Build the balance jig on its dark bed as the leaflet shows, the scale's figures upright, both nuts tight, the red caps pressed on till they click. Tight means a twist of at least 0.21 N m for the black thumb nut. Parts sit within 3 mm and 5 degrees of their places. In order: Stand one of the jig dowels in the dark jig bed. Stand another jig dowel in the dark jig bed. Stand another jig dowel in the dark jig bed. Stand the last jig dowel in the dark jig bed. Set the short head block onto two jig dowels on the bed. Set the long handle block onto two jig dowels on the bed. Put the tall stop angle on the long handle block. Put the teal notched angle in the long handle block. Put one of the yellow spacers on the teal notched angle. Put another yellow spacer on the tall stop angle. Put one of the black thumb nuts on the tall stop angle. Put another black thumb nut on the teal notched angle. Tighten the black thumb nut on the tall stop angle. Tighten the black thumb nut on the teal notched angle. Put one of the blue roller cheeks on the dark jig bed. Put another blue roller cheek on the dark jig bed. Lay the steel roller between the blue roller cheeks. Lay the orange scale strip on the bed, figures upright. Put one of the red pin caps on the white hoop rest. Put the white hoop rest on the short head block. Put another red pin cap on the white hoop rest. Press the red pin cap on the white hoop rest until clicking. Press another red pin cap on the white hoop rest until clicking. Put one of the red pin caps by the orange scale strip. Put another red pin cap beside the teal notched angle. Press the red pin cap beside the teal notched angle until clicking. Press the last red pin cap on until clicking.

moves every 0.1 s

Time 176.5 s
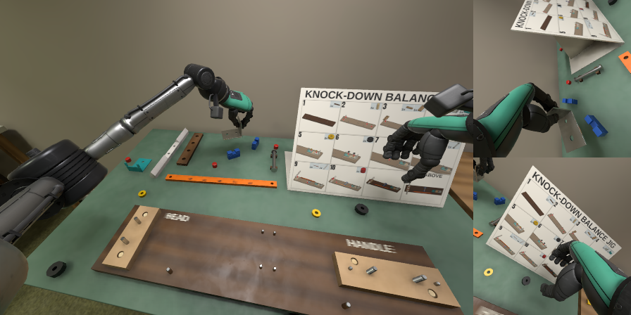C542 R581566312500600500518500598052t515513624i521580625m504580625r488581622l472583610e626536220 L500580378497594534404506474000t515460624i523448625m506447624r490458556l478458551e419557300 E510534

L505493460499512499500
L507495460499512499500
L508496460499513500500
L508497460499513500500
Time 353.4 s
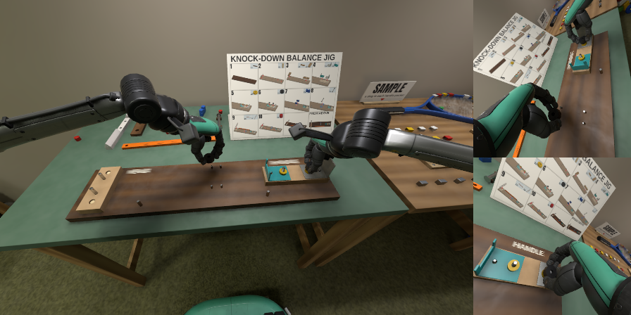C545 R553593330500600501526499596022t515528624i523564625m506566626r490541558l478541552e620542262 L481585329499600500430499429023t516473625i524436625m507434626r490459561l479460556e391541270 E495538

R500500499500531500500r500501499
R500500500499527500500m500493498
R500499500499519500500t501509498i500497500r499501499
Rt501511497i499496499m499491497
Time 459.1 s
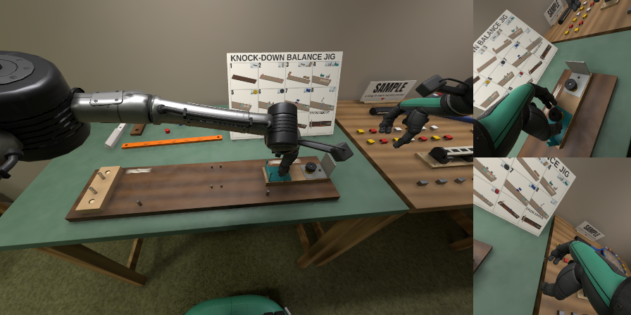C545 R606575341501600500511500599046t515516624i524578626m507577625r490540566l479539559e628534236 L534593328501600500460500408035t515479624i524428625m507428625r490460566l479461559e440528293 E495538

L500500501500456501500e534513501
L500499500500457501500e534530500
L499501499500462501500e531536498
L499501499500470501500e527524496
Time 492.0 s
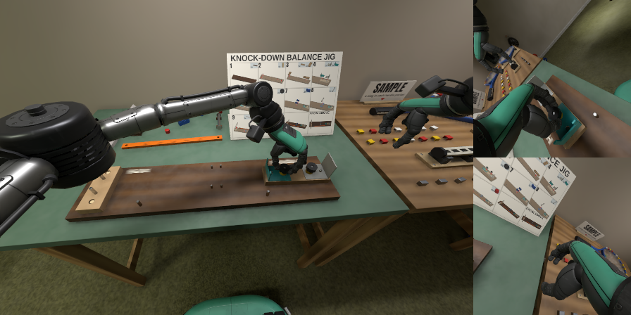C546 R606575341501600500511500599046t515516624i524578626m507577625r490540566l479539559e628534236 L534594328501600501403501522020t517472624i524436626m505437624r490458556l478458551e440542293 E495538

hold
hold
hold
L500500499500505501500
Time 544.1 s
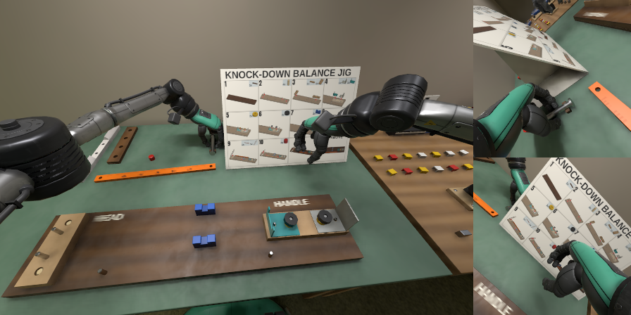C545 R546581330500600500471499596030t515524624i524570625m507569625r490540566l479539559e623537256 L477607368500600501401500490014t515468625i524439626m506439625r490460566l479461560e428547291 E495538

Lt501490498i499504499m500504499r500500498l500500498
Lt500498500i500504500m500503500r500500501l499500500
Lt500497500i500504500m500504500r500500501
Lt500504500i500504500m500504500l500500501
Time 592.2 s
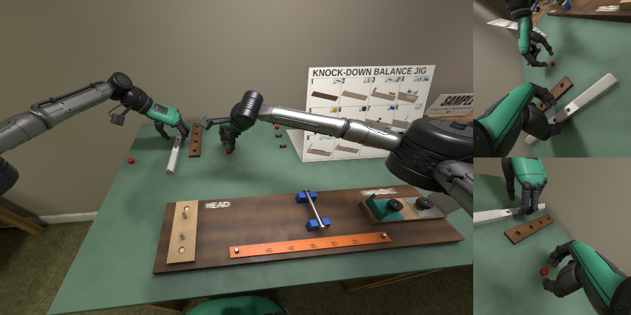C545 R493602360500600500461500592030t515524624i524570625m507569625r490540566l479539559e579550298 L443601370498598517400500493037t515479625i523427626m507427626r490460566l479461560e407545282 E495538

L500499501
hold
hold
hold
R500501501 L500501500
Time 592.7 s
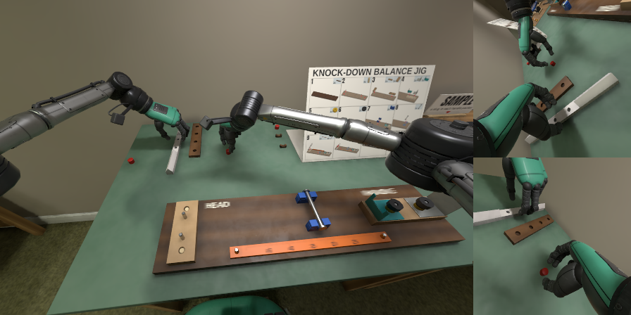C545 R493602360500600500461500592030t515524624i524570625m507569625r490540566l479539559e579550298 L443601370498598517400500493037t515479625i523427626m507427626r490460566l479461560e407545283 E495538

R500503502t500501500i500499500 L500503500
R499506502t500503500m500499500 L500506499
R499507502t500501500 L500507500t500499500i500501500m500501500e500500500
R499508501t500502500e497499501 L499507500500500499500e500500501
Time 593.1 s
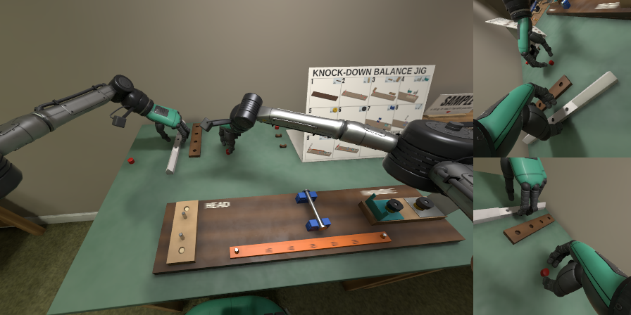C545 R492603361500600500460500592028t515526624i524569625m507569625r490540566l479539559e578550298 L443603370498598517400500493037t515479625i523427626m507427626r490460566l479461560e407545283 E495538

R500508501499500499500t500507499i500497500m500497500r500501498l500501499e498499501 L499507500
R500507501t499500500i500501500m500501500r500501500l500500501 L499508499
R500508499500500500500t500505499i500498500m500498500r500500499l500501500 L500509499
R499505499t500496501i500500501m500500501r500500501l500500501 L500506500
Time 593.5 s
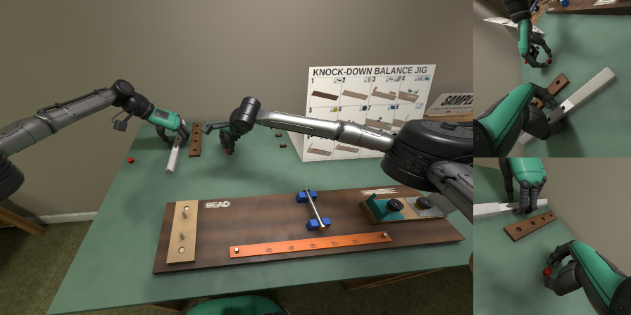C545 R492607362501600499461501592024t515529624i524568625m507568625r490541565l479539559e577551298 L443606370499599517400501493036t515479625i523428626m506428626r490460566l479461560e408546283 E495538

R500503499 L500503500
R500502500r500500501 L500501500
hold
L500500500
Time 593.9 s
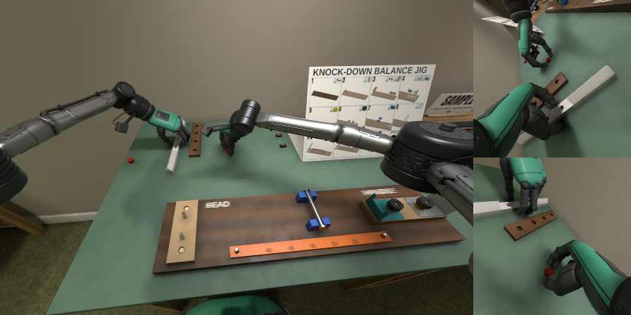C545 R492608362500600500461500592026t515526625i524567626m507567626r490540566l479539560e577551298 L443608370499598517400500493036t515479625i523428626m506428626r490460566l479461560e408547283 E495538

hold
Rt500504500i500495500m500496500 Lt500496500i500504500m500504500
Rt500506500i500493500m500494500 Lt500494500i500506500m500506500
Ri500493500 Li500506500m500506500
Rt500505500i500495500m500494500 Lt500495500i500506500m500506500
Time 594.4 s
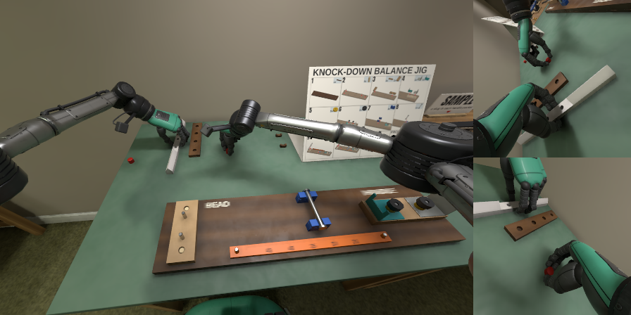C545 R492608361500600500460500592016t515531625i524562626m507562626r490540566l479539560e577551298 L443608370499599517400500493026t515474625i523433626m506433626r490460566l479461560e408547283 E495538

Rt500503499i500496499m500498499 Lt500495500i500506500m500506500
Rt501510497i499493498m500495498r500500498l500500499 Lt500499499i500502499m500502499
Rt501516494i499491496m499493496r500500497l501500497 Lt500493498i500504499m500504498r500500499l500500499
Rt501515495i499492497 Lt501485495i499506497m499506496r500500497l500500497
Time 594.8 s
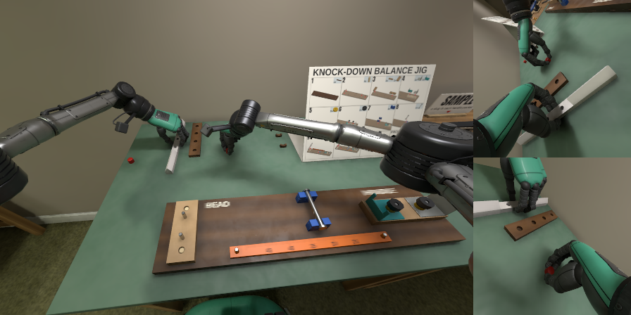C545 R492608361500600500461500592009t515535624i524558625m506559625r490540564l479539558e577551298 L443608370499599517400500493019t515471624i524437625m507437625r490460566l479461559e408547283 E495538

Rr500500497 Lt502479493i499509497m499509496l501500497
Rt502514495m500493497r500500497l500500497 Lt502479493i498510497m499510496r500500497
Ri498492497 Lt502478493i498511497r500500497l501499498
Rr500500497 Lm500510496l500500498
Rt501513496r500501497l500501498 Lt502479493i499511496r500500497l500500498
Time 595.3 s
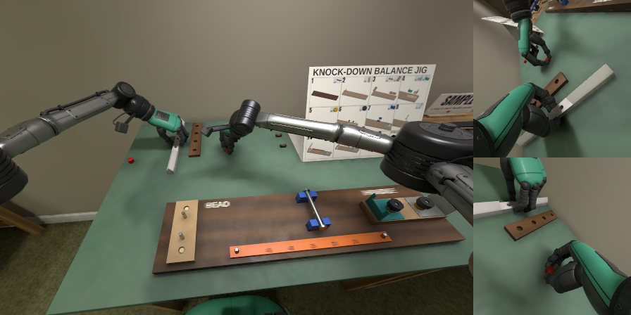C545 R492608361500600500461500592008t515535623i524558625m506559624r490540560l479539555e577551298 L443608370499599517400500493016t515469624i523437625m506437625r490460561l479460555e408547283 E495538

Lt502481493r500500497l500500498
Lt501483495i499510497m500509497l500499498
Ri498493498m500494498r500501498l500501498 Lt501485495i499508497m499508497r500499497l500499498
R500497499t502512496 L500497500i499508498m499507497l500499498
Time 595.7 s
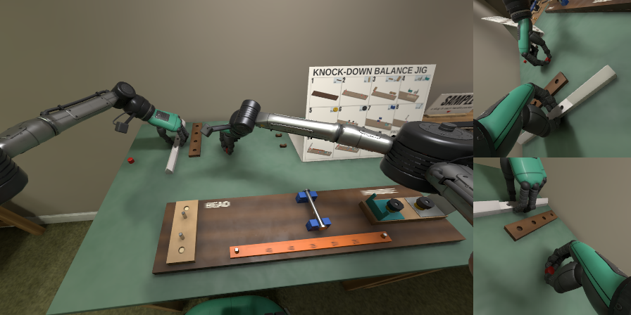C545 R492608361500600500461500592008t515535624i524558625m506559625r490541558l479540553e577551298 L443608370499599517400500493017t515469624i524437625m507437625r490460558l479459553e408547283 E495538

R500495500 L500495500t501486496i499507498
R500493500t501511497m499495498r499501499l500501499 L500492499r499499499l500499499
R500491500t501510497i499494498 L500491499l500499499
R500490500 L500490500
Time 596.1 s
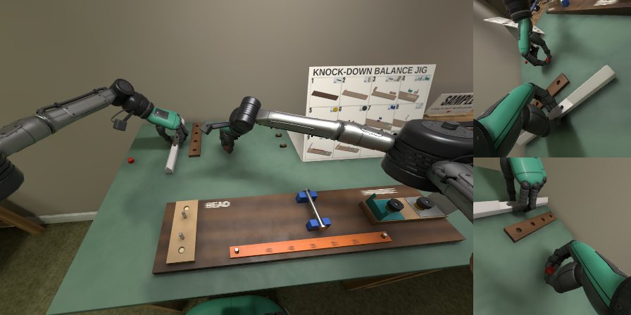C545 R492606361500600500460500592009t515535624i524558625m506559625r490542556l478542551e577550298 L443605370499599517400500493017t515469624i524437625m506437625r490458557l478458551e408546283 E495538

R500490500t501509497m500496498 L501490500m500506498r500499499
R500491500 L500490500
R500491500t501508498i499495498 L500490499
R500493500m500497499 L500492499
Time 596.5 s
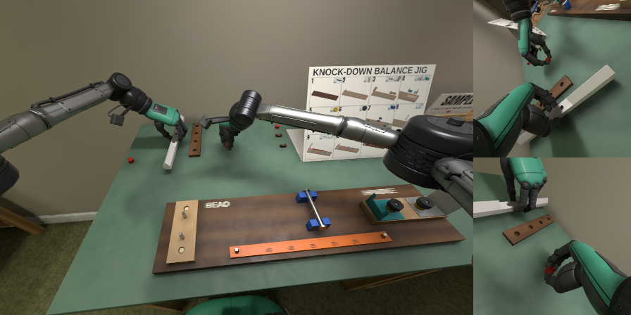C545 R492602362500600500460500592009t515534624i524558625m506559625r489542556l478542551e577548299 L443601370499598517400500493017t515469624i524437625m506437625r490458556l478458551e407544282 E495538

R500495499t501509497i499494498m500496499 L500495500
Rt501510497 L500497500t501487496r500499500
hold
Rt501509497
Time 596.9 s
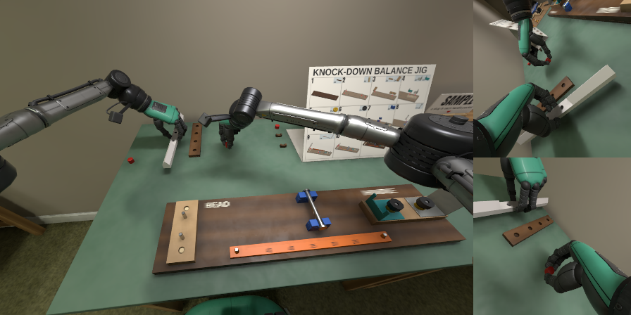C545 R492601361500600500461500592009t515534624i524558625m506559625r489542556l478542551e577548299 L443600370499599517400500493017t515469624i524437625m506437625r490457556l478458551e407544282 E495538

Ri498495498
Rt501508498 B499500500
Rm500497498 B491497500
Rm500496498 B477492500
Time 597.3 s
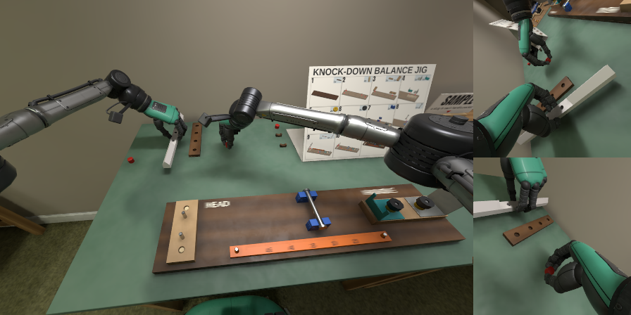C546 R492601361501600500461501592009t515534624i523558625m506559625r489542556l478542551e578548298 L443601370499599517400501493017t515469624i524437625m506437625r490457556l478458551e407544281 E495538

R502497497t501510497 B464487500
B458485500
B461486500
Ri499494498 L500500500 B472490500
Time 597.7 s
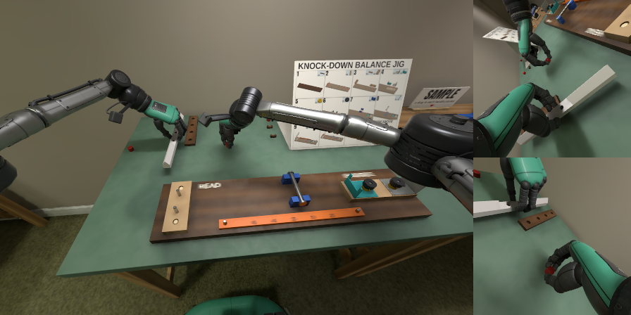C545 R492600362500600501461500592009t515534624i523558625m506559625r489542556l478542551e577548301 L443599371499598518400500493017t515469624i524437625m506437625r490457556l478458551e406544284 E495538

B487496500
hold
hold
hold
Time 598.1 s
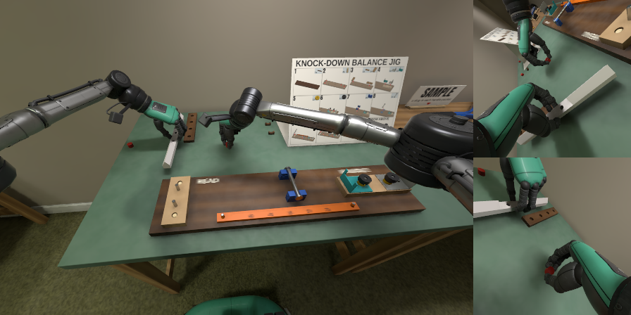C545 R492601361500600500461500592009t515534624i523558625m506559625r489542556l478542551e578548298 L443601370499599517400500493017t515469624i524437625m506437625r490457556l478458551e407544282 E495538

hold
hold
hold
hold
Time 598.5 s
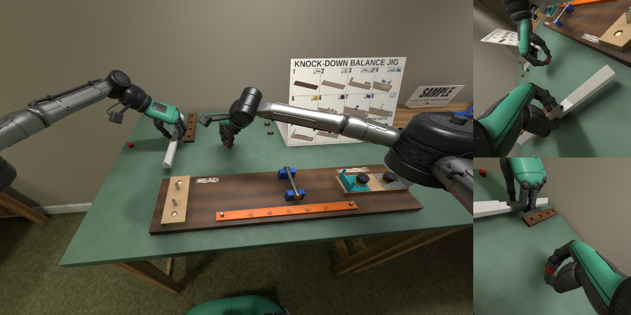C545 R492600362500600500461500592009t515534624i523558625m506559625r489542556l478542551e577548299 L443600370499598517400500493017t515469624i524437625m506437625r490457556l478458551e407544283 E495538

R500498499500499500500 L500495499
R501494496 L501487495
R501490494500498500500 L501481493
R500489493500497500500 L501479492
